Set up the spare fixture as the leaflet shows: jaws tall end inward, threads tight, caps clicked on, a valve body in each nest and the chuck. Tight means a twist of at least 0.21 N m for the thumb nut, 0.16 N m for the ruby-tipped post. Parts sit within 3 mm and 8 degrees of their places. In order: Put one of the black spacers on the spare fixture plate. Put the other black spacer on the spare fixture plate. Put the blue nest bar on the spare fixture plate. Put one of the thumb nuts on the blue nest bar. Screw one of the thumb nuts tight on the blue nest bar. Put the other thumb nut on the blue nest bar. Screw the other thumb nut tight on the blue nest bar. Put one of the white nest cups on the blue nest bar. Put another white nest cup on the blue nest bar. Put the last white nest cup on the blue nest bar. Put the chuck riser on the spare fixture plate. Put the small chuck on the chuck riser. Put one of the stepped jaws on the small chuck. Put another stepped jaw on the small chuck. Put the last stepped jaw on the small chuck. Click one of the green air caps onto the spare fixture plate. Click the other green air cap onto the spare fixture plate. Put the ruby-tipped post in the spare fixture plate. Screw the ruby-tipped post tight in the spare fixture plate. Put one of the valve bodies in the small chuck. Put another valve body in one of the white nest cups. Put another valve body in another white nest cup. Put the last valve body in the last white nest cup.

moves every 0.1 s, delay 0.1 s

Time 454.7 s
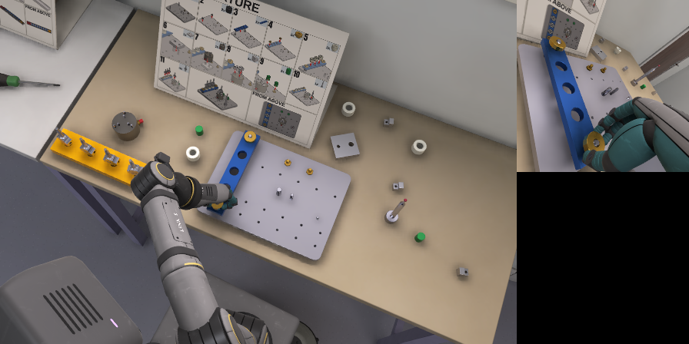C568 R480766342499600500600501497019t514523604i519556605m504553605e487701272

R501499502500553499500
R501499502500545499500
R501499502499535499500
R502499501499521500500
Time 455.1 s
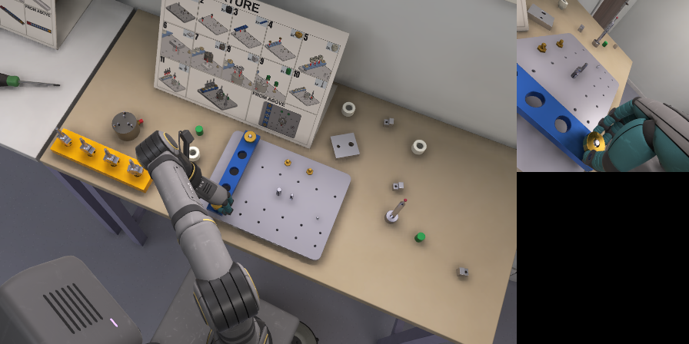C568 R480766342500600500586500448019t514523604i519556605m504553605e491703284

hold
R502499501500504500500
hold
hold
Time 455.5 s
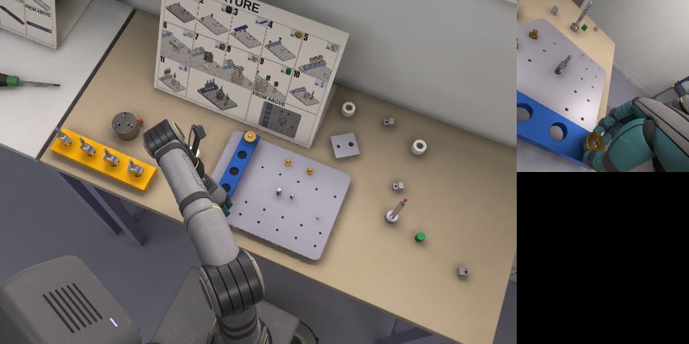C568 R480766342500600500575500434019t514523604i519556605m504553605e492703288

hold
Rt502510497i499493498m500497499
Rt500499500i500499500m500499500
Ri500501500m500501500
Rt501499500i500502500m500502500
Rt501499500i500502500m500503500
Rt501498500i500503500m500503500
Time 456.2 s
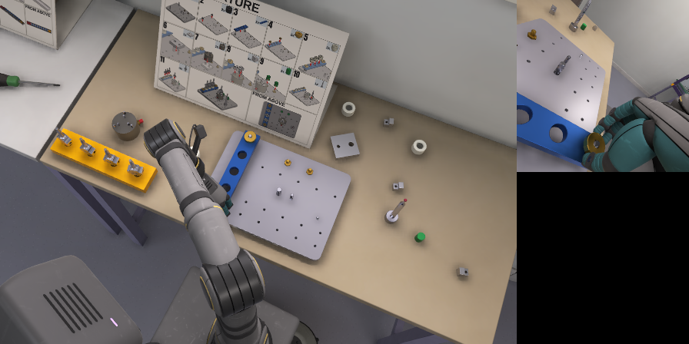C568 R480766342500600500574500433024t513520605i519558606m503555605e492703288

Rt500492500i500508500m500510500
hold
Rt499495500i499505500
hold
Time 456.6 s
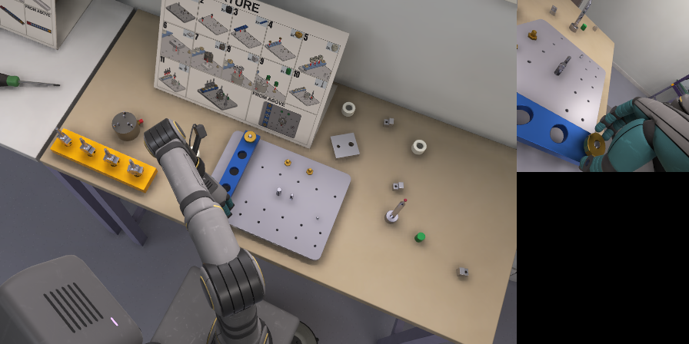C568 R481766342500600500574500433037t513514605i519564606m503563605e492703288

hold
hold
R501499500500496500500
R501499500500489500500
R501499500500475500500
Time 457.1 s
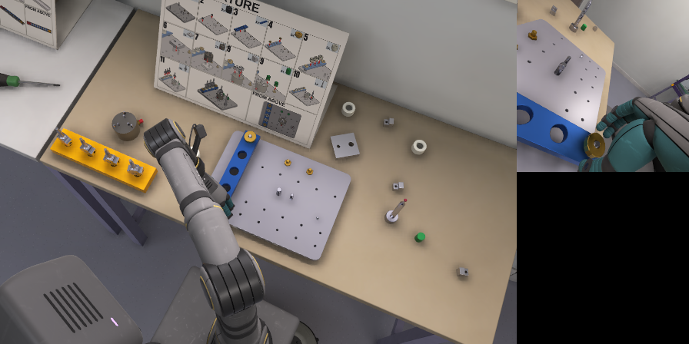C568 R481766342500600500575500434040t513512605i518566606m503566605e492703288

R501500500500459501500
R500500500500447501500
R500500500500440500500
R501499500501437500500
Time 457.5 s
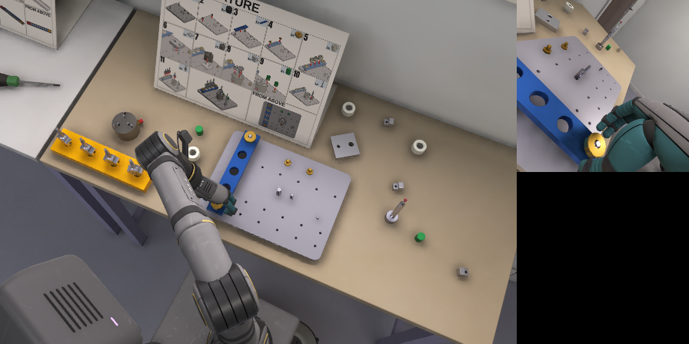C568 R480766342499600500596501473040t513512605i518566606m503566605e488701275

R501499500501436499500
R501499500500436500500e494511432
R501499500500436499500
R502499500500436500500
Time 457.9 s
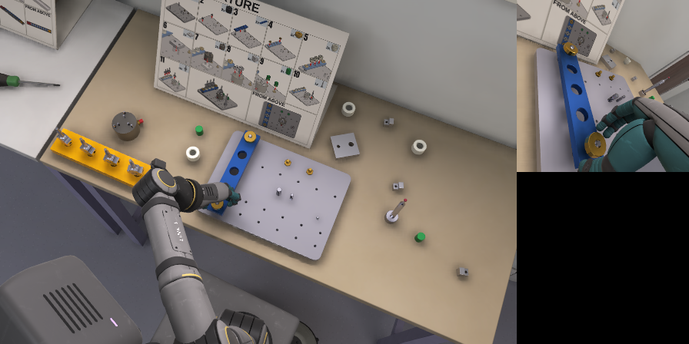C568 R480766342500600500590500543040t513513605i518566606m503566605e484704253

R502499500500436500500
R501499500501436500500
R501499500501436500500
R501499501501436500500e555508491
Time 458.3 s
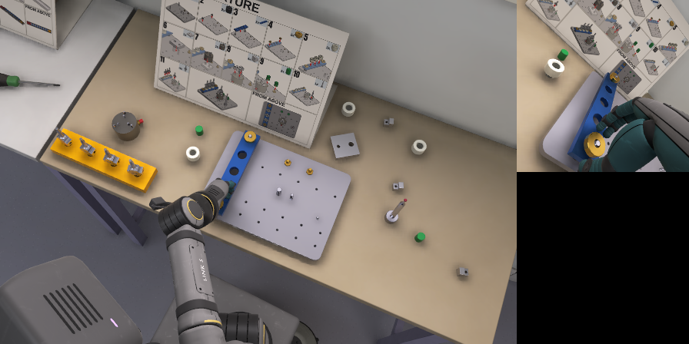C568 R480766342500600499540501592040t513513605i518566606m503566605e494708241

R501499501500437500500
R502500501500437500500
R502501501500437500500
R502501501500436500500e561510536
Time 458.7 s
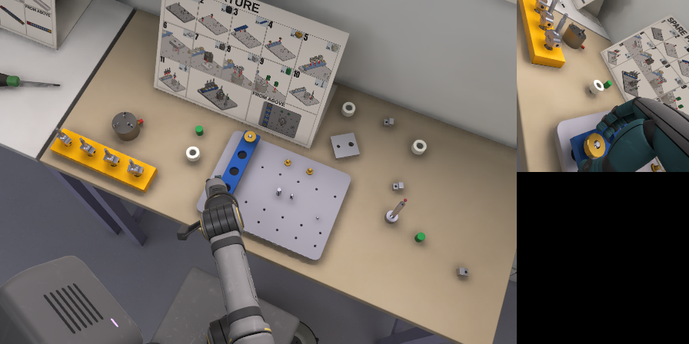C568 R480765342500600500471500596040t513513605i518566606m503566605e513711243

R501500501500436500500
R501501501500436500500
R501501501500436500500e539511557
R501501501500436500500
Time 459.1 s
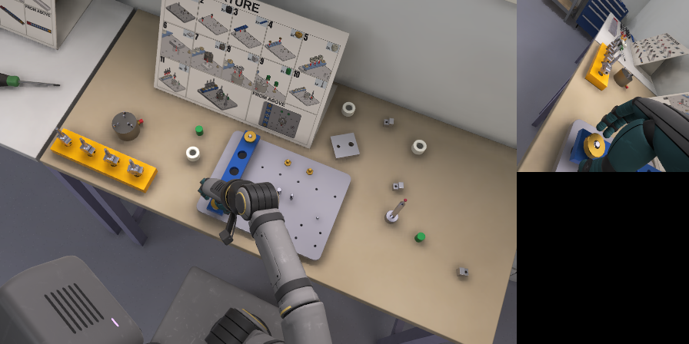C568 R480765342500600500420500560040t513513605i518566606m503566605e526713254

R501501501500436500500
R500501501500436500500e516515567
R500500500500436500500
R500500500500443500500
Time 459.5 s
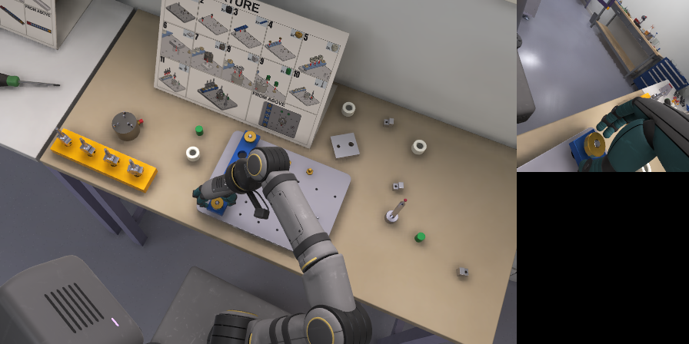C568 R481766342500600500400500493040t513513605i518566606m503566605e535717274

R500500500500455500500
R500500500500471500500
R500500500500485500500
hold
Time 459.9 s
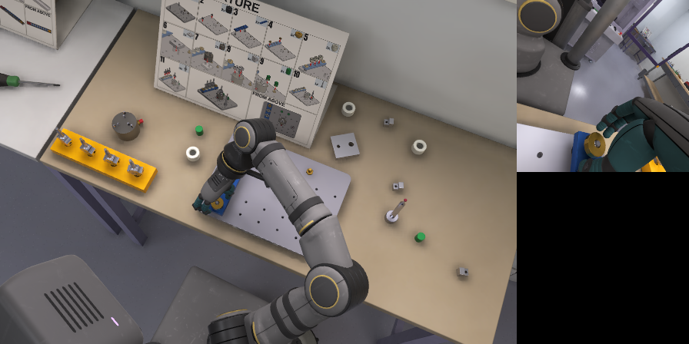C568 R480766342500600500419500441040t513513605i518566606m503566605e536722290

hold
hold
Rt500504500i500496500m500497500
Rt500506500i500494500m500495500
Rm500495500
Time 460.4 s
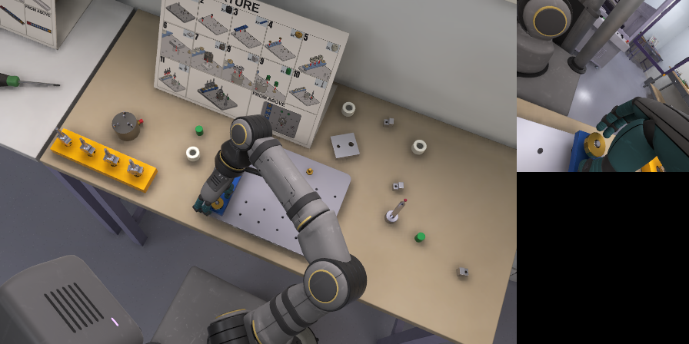C568 R480766342500600500422500437037t513514605i518564606m503564605e536722292

Rt500505500i500494500m500495500
Rt500505500i500494500m500495500
Ri500494500m500495500
Rt500505500i500499500m500495500
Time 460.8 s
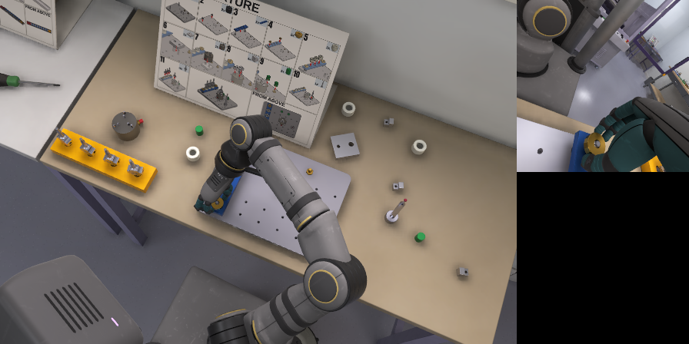C568 R480766342500600500422500437026t513520605i518558606m503559605e536722292

Rt500500499m500494500
R501500500500501500500m500494499
R501500500500507500500t500506499i500493499m500499499
R501500501500516500500t501514497i500489497m500498498
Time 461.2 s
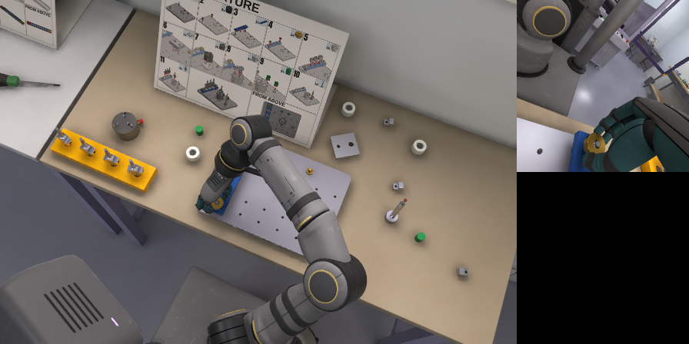C568 R480766342500600500422500437023t513520604i518558606m503554606e536722292

R501500501500530500500t502520495i499486496m500496498
R501500501500542500500t502520494i499485495m500494497
R501500500500550500500
R501500500500553500500t503519494
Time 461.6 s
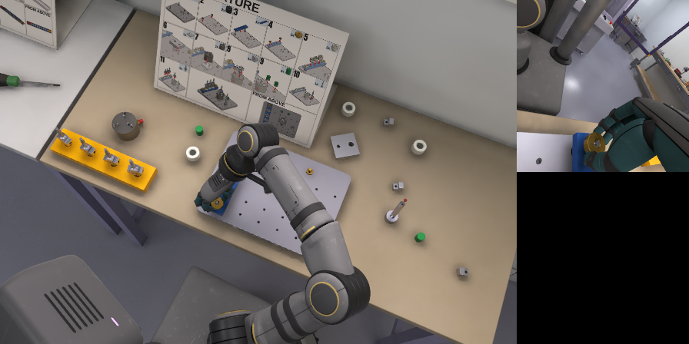C568 R480766342500600500408500460020t512523604i518556606m503554605e536720284

R501500500500554500500m501494498e489487444
R501499500500554500500t504519494
R501499500500555501500
R501499500500555501500
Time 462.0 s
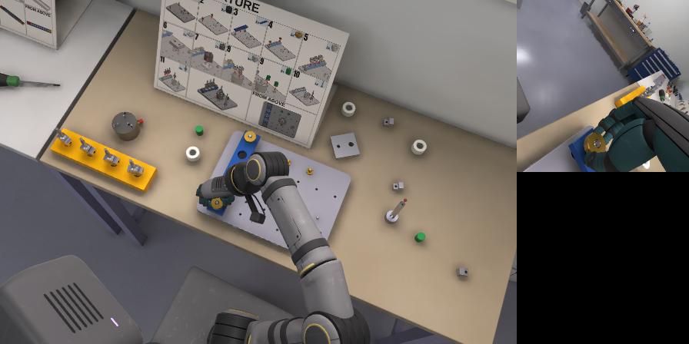C568 R480766342501600500402501519019t511523604i518556606m503554605e533715267

R501500500500555500500
R501500500500554500500
R501500500500554500500
R501500500500554500500e452495467
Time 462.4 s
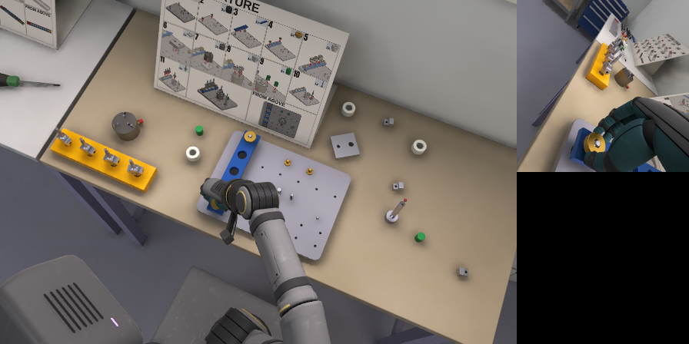C568 R480766342500600500431501572019t512523604i518556606m504554605e522711250

R500500500500555500500
R500499500500555500500
R500499500500555500500
R500500500500555500500e453494498
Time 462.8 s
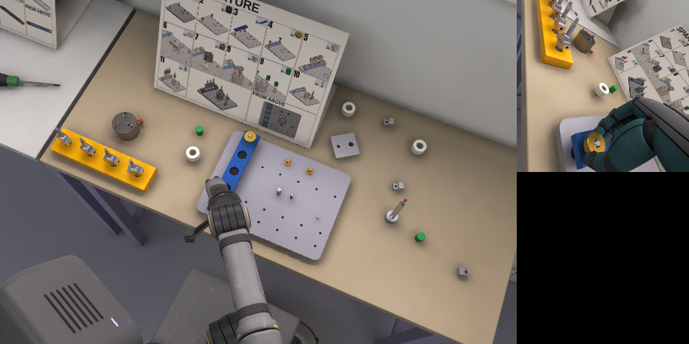C568 R480766342500600499485501599019t512523604i518556606m504554605e506710241

R500500500501555500500t505519494i499485495
R500499500501555500500
R500499500501555500500e473489526
R500499500500554500500
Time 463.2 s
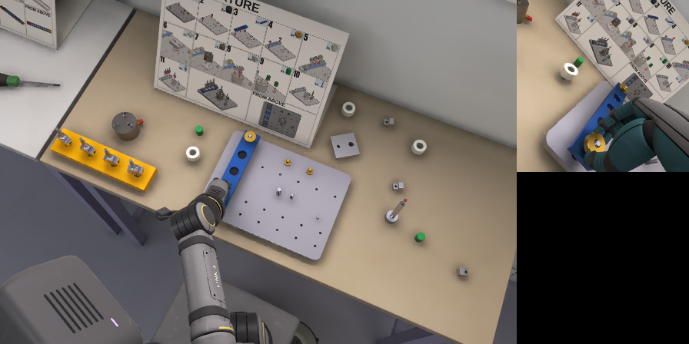C568 R480766342500600500544500590019t512523604i518556606m504554605e491708242

R500499500500554500500
R500499501500555500500
R500499501500555500500
R500499501500555500500
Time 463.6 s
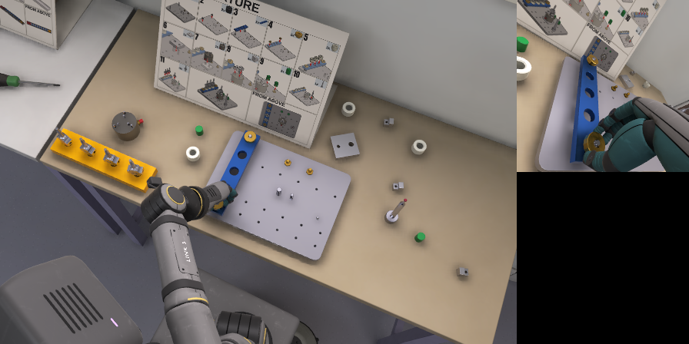C568 R480766342500600500588500548019t513523604i518556606m504554605e485704254

R500499501500555500500
R501499501500555500500
R501499501500555500500
R501499501499553500500
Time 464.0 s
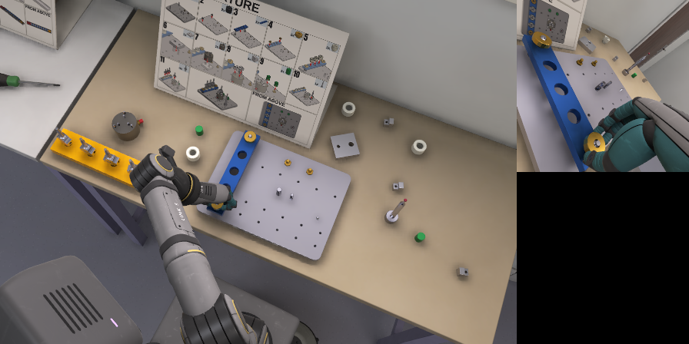C568 R480766342500600501598500481019t513523604i518556606m504554605e488702277

R501499501499545500500
R501499501499535500500
R501499501499521500500
hold
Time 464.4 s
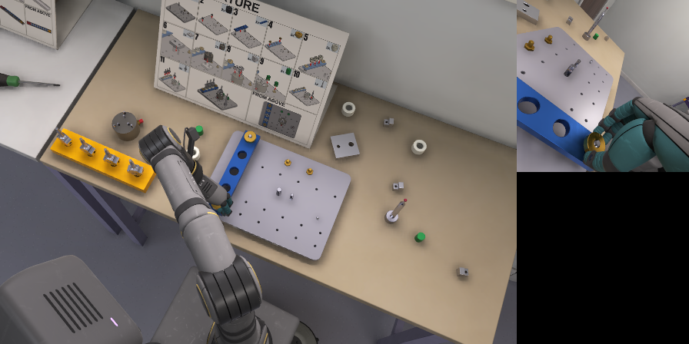C568 R480766342500600500578500437019t512523604i518556606m504554605e492703287

hold
hold
hold
Rt503510498i499492498m500497499
Rt501500500i500499500m500499500
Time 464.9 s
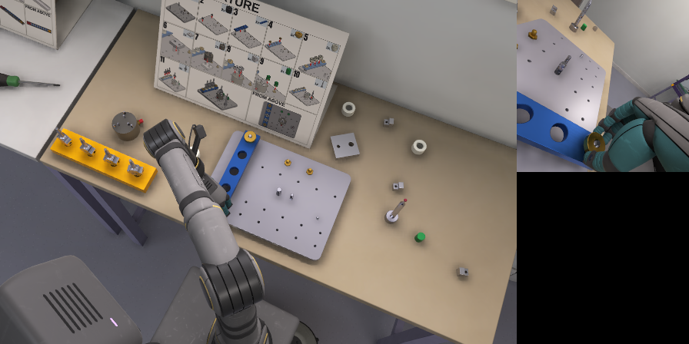C568 R480766342500600500574500433023t512521605i518557606m503555605e492703288

Rt500499500i500501500m500501500
Rt500499500i500502500m500502500
Rt500498500i500502500m500502500
Rt500498500i500502500m500503500
Rt501492500i500508500m500509500
Rt501493500m500509500
Ri500505499
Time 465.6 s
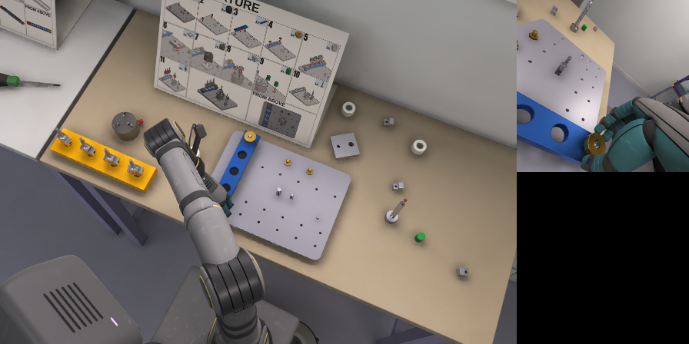C568 R480766342500600500575500433036t513515605i518564606m503563605e492703288

Rt500498500
hold
hold
R501500500500496500500
R501500500500489500500
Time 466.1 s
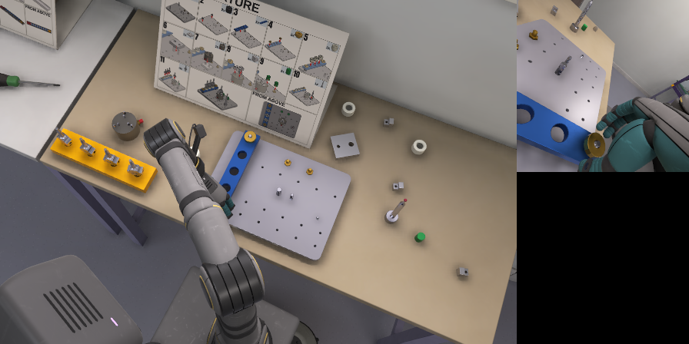C568 R480766342500600500575500434040t513513605i518566605m503566605e492703288

R501500500501476500500
R501500500501460501500
R500499500500447501500
R500499499500439500500
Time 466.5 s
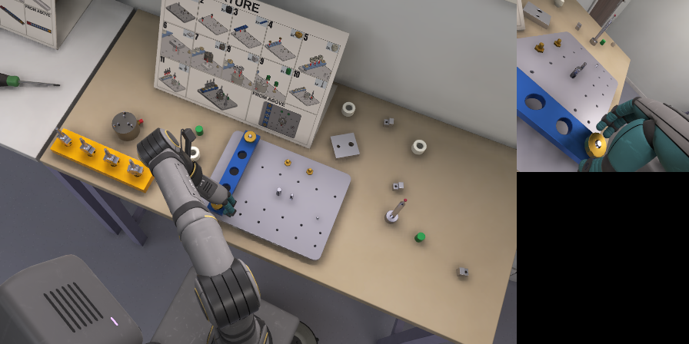C568 R480766342499600500590501457040t513513605i518566605m503566605e491702284

R501499499500437499500
R501499499500436499500
R501499500500436500500
R501499500500436500500e505513439
